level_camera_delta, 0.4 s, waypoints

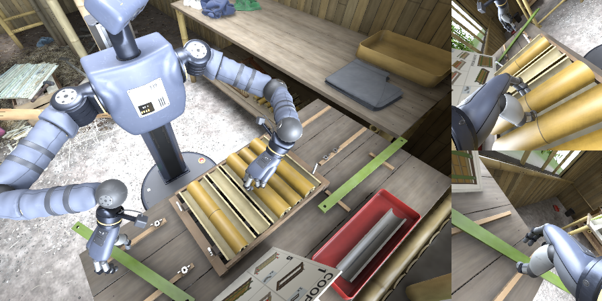R -356 704 178, 0 100 0, -46 0 -89, 47, tips 15 16 124, 23 78 125, 6 78 125, -10 40 66, -22 39 60. L 57 702 414, 0 100 0, 80 0 60, 43, tips 15 -18 124, 23 -76 125, 6 -76 125, -10 -40 63, -21 -39 57. Base. Camera 1552, -5 79 62, 100 7 0

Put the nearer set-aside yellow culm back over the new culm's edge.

R500500500t500501500i500500500m500500500r500500500l500500500 L498484498500500500485t501482497i500509499m500509498r500500495l500500497 B500500500
